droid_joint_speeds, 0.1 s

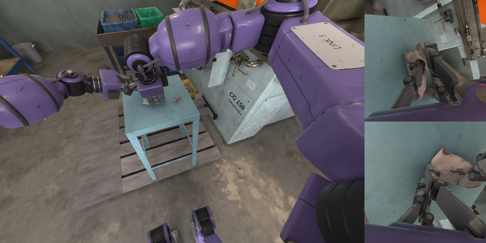R joints 120 57 -84 109 -106 82 -5, 620 -45 810, 28 -9 -96, 96 -5 28, 0. L joints 98 65 -73 84 -27 36 -4, 707 -2 837, 16 -90 -40, -14 -42 89, 12. Torso joints 286. Camera 210 -24 1201, 55 -19 -81, -33 -95 0

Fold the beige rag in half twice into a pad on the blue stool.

[0.04, 0.02, 0.03, -0.05, 0.06, 0.02, -0.08, 1.00, 0.00, 0.00, 0.00, 0.00, 0.00, 0.00, 0.00, 0.91, 0.000]
